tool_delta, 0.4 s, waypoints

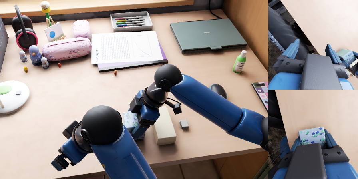R 9 713 508, -42 90 -7, -17 0 99, 69. L -141 601 354, -41 87 29, 58 0 82, 94. Camera 1512, 2 73 68, 100 -2 0

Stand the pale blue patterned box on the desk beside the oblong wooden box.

R497500504500500500516 L500500500
